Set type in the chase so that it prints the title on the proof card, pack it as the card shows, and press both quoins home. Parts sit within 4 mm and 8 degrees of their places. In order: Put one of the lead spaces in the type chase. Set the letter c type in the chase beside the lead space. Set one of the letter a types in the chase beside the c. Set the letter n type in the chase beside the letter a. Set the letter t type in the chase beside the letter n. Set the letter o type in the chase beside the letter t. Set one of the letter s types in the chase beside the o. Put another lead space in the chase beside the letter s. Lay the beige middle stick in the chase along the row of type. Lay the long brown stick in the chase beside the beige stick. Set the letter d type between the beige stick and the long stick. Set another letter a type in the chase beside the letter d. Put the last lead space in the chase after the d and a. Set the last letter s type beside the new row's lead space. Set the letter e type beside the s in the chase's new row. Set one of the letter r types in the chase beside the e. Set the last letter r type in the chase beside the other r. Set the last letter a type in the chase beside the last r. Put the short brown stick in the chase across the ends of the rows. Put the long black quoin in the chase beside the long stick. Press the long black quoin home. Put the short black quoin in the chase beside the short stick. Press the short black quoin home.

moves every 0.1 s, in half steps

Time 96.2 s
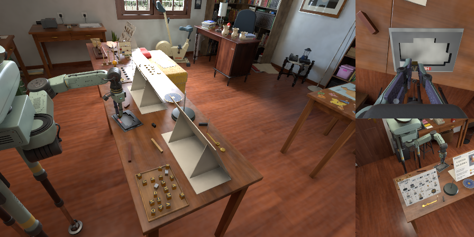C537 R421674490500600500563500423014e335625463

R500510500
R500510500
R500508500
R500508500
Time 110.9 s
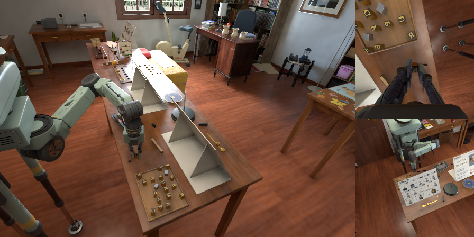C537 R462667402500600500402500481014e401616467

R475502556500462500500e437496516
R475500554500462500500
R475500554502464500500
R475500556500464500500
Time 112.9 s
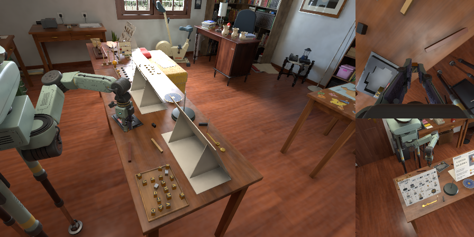C537 R441667449501600500474500404014e353616468

R475500556500462502500
R475498554502462502500
R477498554502462500500
R477500555500462500500e471492488
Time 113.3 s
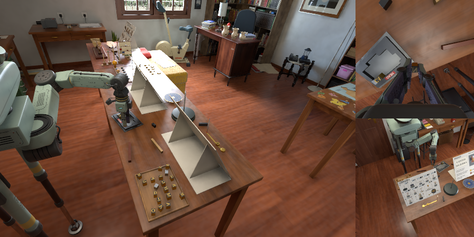C537 R436667461500600500502500400014e347615465

R475500556500462500500
R475500554500462500500
R475500554500462500500
R475500556502462500500
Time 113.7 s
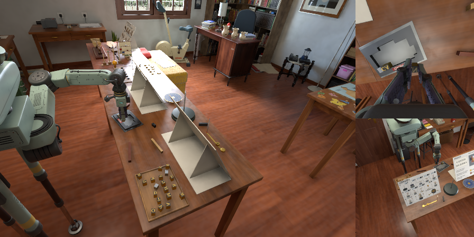C537 R430667472500600499530500405014e342615463

R475500554502462500500e483492489
R477500552500464500500
R477498550500466500500
R481498541502472500500
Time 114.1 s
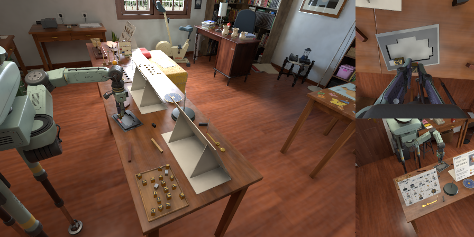C537 R426667483500600500553500415014e338614462

R484502535502476500500e494492494
R488506529500480500500
R491516519500486500500
R497524510
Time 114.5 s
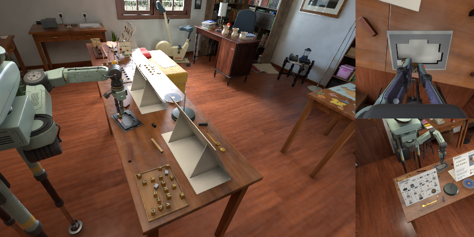C537 R423670488500600500563500423014e337614461

R498524502
R500516500
R500508500
hold
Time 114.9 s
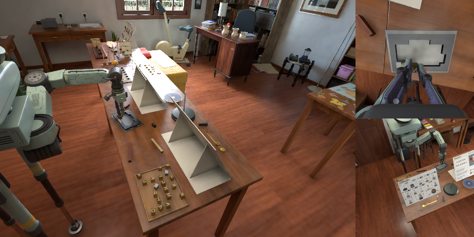C537 R423673488500600500563500422014e337616461

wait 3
R500502498
R500504498498498500500
R498506500
R498506500
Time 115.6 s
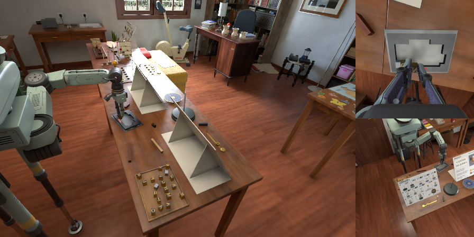C537 R423674488500600499564499423014e337616462

R500508500
R500508500
R500508500
R500508500
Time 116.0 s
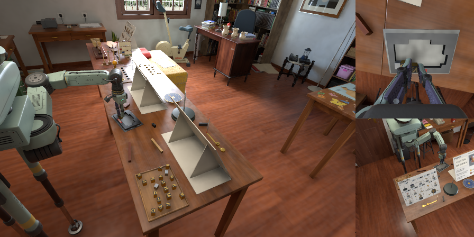C537 R423675488500600499564499423014e337617462

R500508500
R500508500
R500508500
R500508500
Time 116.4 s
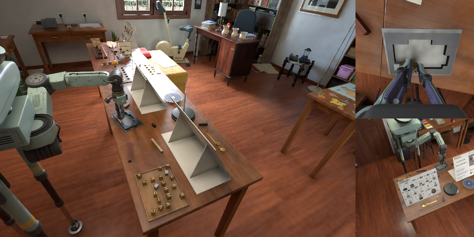C537 R423677488500600499564499423014e337618462

hold
R498504500
R496504502
R500500500
R502502500
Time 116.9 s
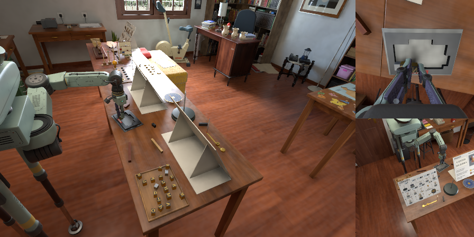C537 R423677488500600499564499423014e336619462

hold
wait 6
R500502500
R498502500
hold
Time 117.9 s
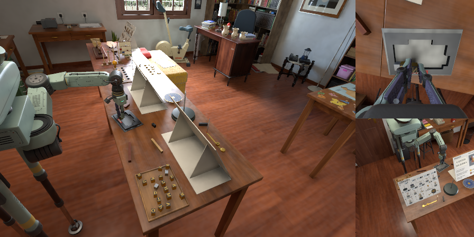C537 R423677488500600499564499423014e337619462

R498502500
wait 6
R498500500
R500498500
R500496500
hold
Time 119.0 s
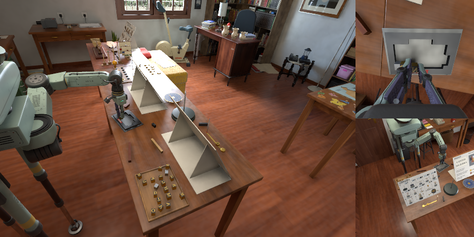C537 R423677488500600499564499423014e336619462

R498500502
hold
hold
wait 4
R500500500500500500515
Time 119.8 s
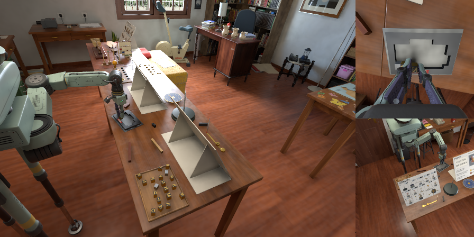C537 R422677489500600499564499423014e336619462

R500500500500500500506
hold
hold
hold
hold
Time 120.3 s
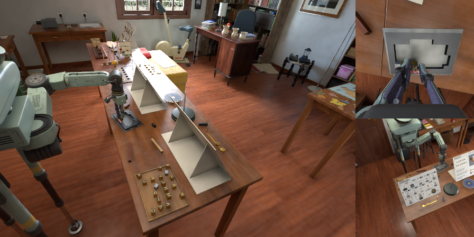C537 R422677489500600499564499423020e336619462

R500492500
R500482500
R500470498500502500500
R502462494500504500503
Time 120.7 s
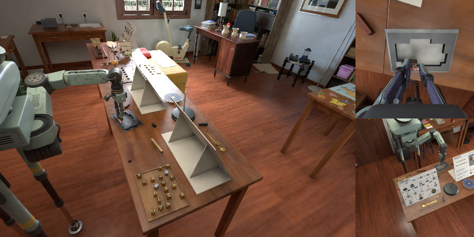C537 R422672488500600499563499422020e336617462

R511466479500510500500
R521478459500516500500e510484499
R534492438500524500495
R541498421500532500500
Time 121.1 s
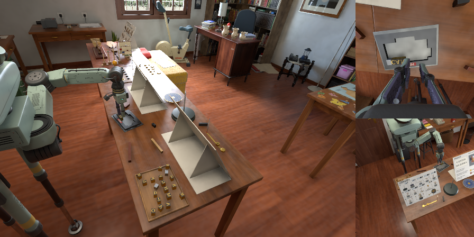C537 R428668478500600500552499414019e338615462

R545500413500536500500e531494512
R548500407500538500500
R550500405500538500500e547492515
R550500407500538500500
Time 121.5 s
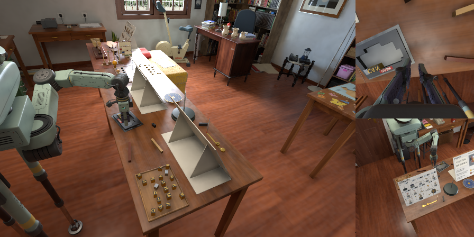C537 R438668459500600500526500404018e346613465

R548498407498538500500
R546498409498536500500e561492516
R546500407498538498500
R546500409500538498500
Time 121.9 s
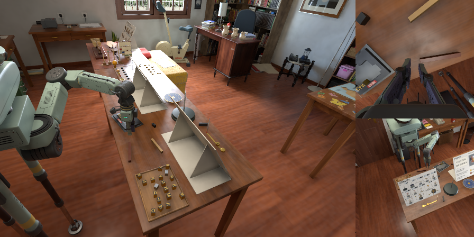C537 R448668439500600500499500400018e360612468

R550500409500538500500e585492507
R551500411500536500500
R550500407498538500500e596490498
R550500405498538500500
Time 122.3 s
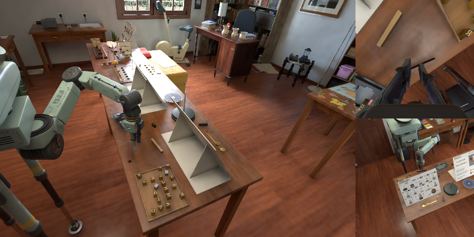C537 R458668420500600500471500404018e380610469

R548500407500536500500
R548500407500538498500
R546500405498538498500e609524481
R544500407498536500500
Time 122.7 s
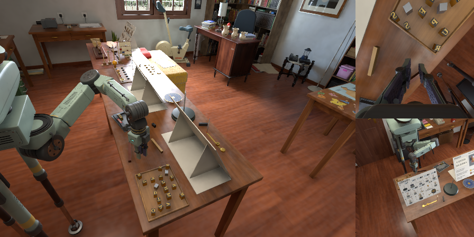C537 R468668400500600500447500415018e402611465

R546500407500538500500
R548500409500538498500
R548500409498538498500
R546500407498538500500e586502439
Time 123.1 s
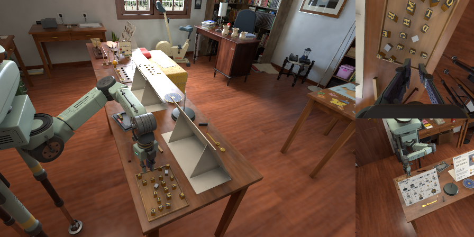C537 R478668380500600500425500434018e424613455

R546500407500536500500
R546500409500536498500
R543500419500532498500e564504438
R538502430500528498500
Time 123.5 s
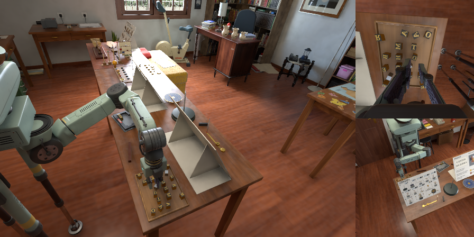C537 R487668362499600501411500454018e441614441

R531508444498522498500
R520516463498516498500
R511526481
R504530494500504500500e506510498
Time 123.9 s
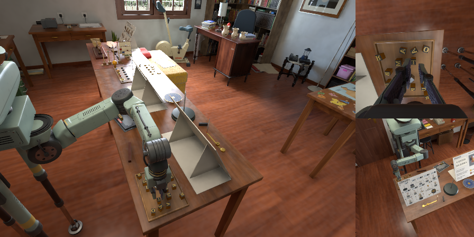C537 R491672355500600500407500463018e447617433

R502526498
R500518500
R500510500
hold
